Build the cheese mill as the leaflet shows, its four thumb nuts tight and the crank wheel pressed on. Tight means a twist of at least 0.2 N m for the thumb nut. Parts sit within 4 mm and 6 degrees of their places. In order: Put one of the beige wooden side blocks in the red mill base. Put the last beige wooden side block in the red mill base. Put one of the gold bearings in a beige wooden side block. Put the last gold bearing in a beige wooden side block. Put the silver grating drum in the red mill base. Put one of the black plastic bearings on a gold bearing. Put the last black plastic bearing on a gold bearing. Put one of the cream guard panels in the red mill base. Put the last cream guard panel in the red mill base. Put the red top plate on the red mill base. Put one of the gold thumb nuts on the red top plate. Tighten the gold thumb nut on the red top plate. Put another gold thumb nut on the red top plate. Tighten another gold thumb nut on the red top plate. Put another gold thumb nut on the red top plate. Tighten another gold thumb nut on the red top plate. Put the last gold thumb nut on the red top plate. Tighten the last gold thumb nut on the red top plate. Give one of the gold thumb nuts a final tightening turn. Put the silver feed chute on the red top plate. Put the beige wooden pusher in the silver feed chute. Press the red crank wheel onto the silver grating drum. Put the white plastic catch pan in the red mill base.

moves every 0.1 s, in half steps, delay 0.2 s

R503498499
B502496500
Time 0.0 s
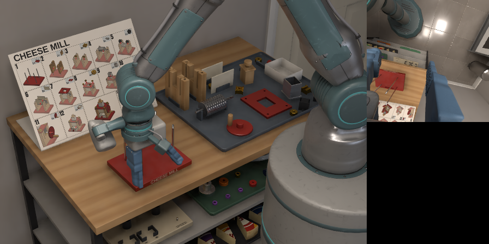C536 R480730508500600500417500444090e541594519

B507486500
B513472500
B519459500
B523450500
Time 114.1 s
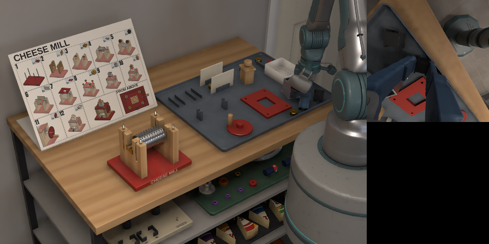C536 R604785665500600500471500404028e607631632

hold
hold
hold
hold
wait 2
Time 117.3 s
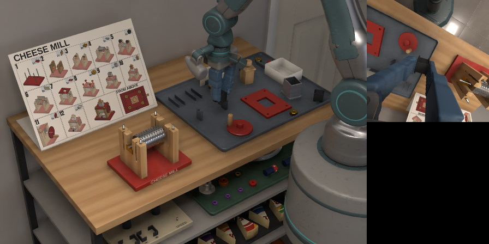C536 R525750623501600500428501431026e577615588

R419480455499516501500
R421484453499510502500
R425492450
R424496448
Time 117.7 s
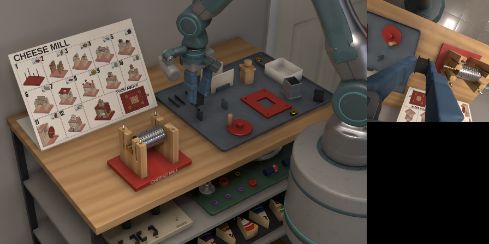C536 R507747613501600500421501439026e570617584

R424496448
R427496448
R427498448
R428496446
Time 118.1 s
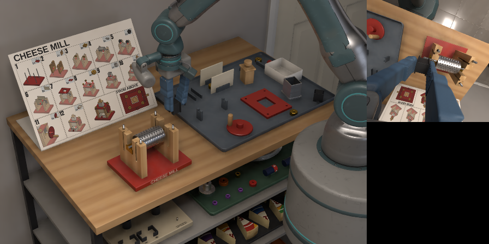C536 R491747602501600500421501439026e561621580

R428494446
R428494446
R431498446
R443506456
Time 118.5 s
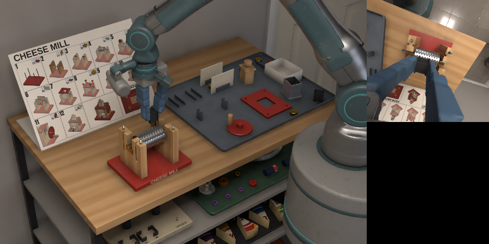C536 R475746591501600500421501439026e552627576

R462512470
R483508486
hold
hold
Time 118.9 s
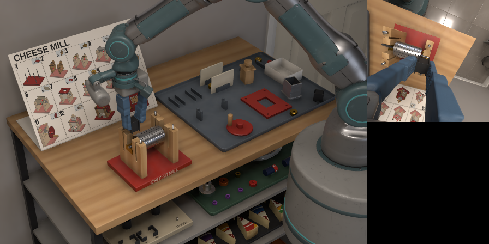C536 R466749585501600500421501439026e545632573

hold
R503498500
hold
hold
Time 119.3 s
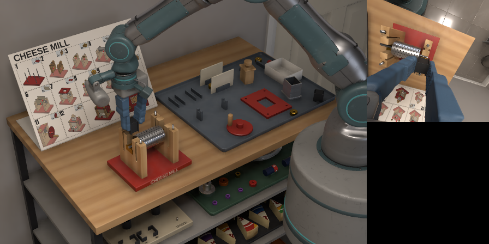C536 R466748585500600500421500439026e545632573

R507496501
hold
hold
hold
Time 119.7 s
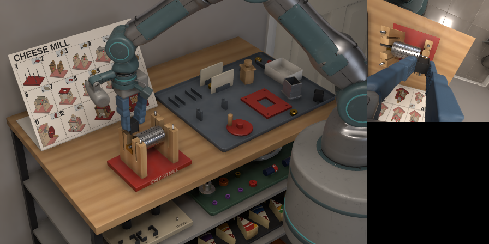C536 R466748585500600500421500439026e546632573

R501500498
R501502498
R501506498
R502508497
R504508498
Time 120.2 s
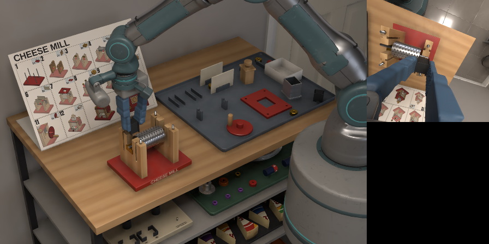C536 R466749585501600500421500439026e545632574

R503508500
R503506500
R503504500
hold
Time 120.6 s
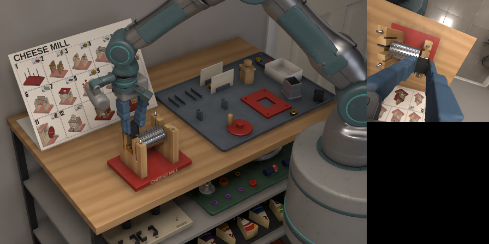C536 R466752584500600500421500439026e544633574

hold
R504498501
hold
hold
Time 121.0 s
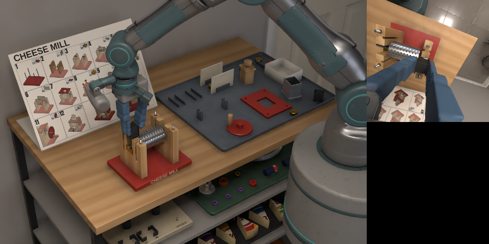C536 R466752584500600500421500439026e544633574

hold
R501498498
R500500497
hold
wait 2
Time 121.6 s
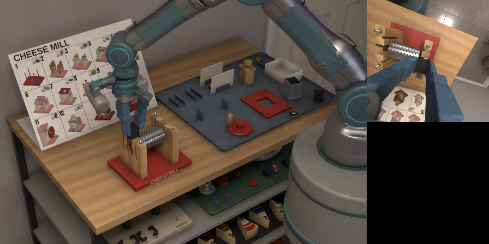C536 R466753584501600500421500439026e543634574

hold
hold
hold
R504496498
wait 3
R503498500
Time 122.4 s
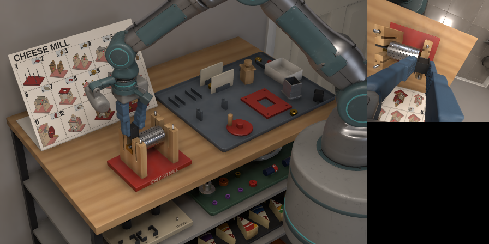C536 R466753584500600500421500439026e544634574

R503502500
R503504500
R503504500
R503502500
R504506501
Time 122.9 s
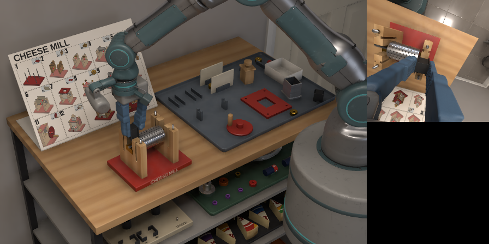C536 R466754584500600500421500439026e543634574

R503508500
R503510500
R504508498
R504508498
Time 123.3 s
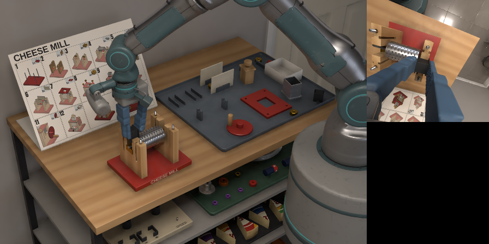C536 R466756584500600500421500439026e542635574

R504508498
R503508500
R503506500
R503504500
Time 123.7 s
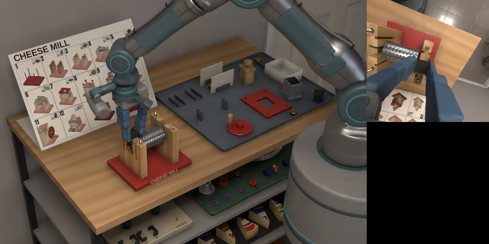C536 R466758584500600500421500439026e541636574

R503504500
R503502500
hold
hold
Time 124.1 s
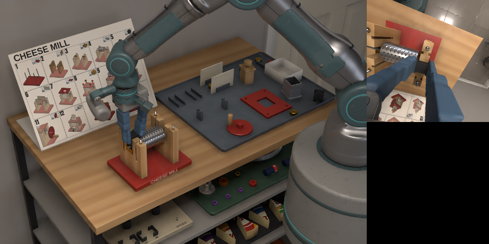C536 R466760584500600500421500439026e541637574

R503496500500500500515
R503496500500500500508
hold
hold
hold
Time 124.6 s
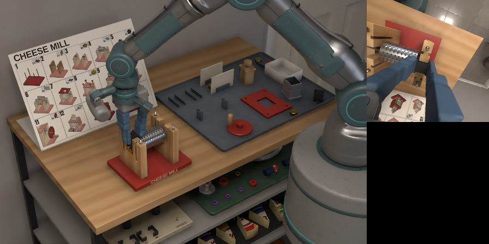C536 R466760584501600500421500439038e541637574

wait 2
R501496498
R498492496
R501466496
R502436497
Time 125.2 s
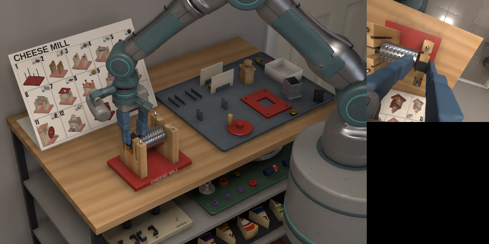C536 R466760584501600500421500439034e541637574

R504440498
hold
hold
hold
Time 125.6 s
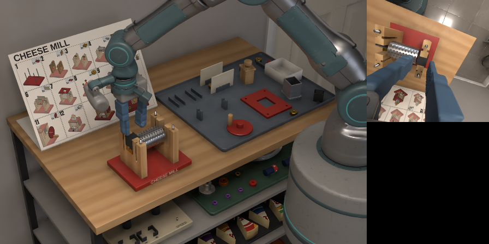C536 R466750584500600500421500439034e544633573

R521494512
R541492525500496500500
R564490545502494501500
R579492558500492500500
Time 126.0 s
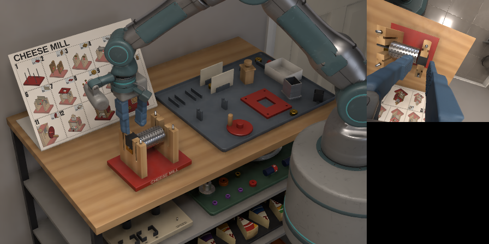C536 R468750585501600500421500438034e547631574

R587492561500490500500
R587492561500490500500
R585492561500490500500
R585490564501490499500
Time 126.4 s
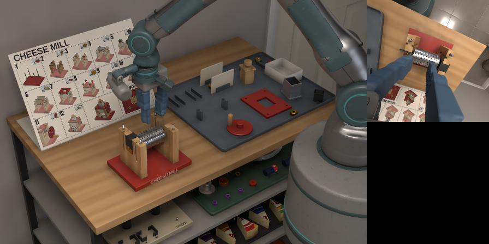C536 R483749597500600500425500433034e557624579

R587496560501490499500
R590502554501490499500
R593508552501488499500
R592508550501488499500
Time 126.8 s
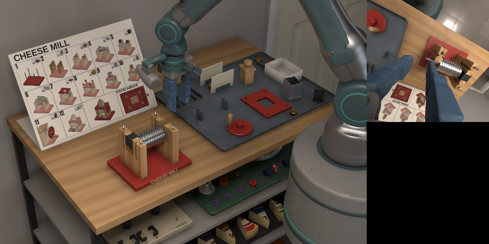C536 R501748609500600499430499428034e567618584

R592508548501488499500
R592506548502488499500
R589508548502488499500
R588508550502488499500
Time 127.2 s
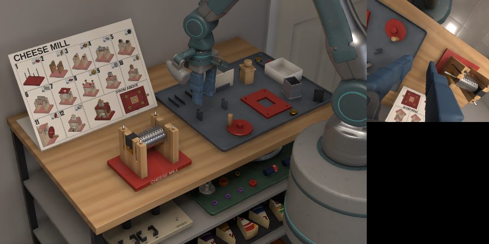C536 R520751620500600500437499422034e576615588

R590508552502490499500
R593508554502490499500
R595510553502488499500
R595512552501488497500
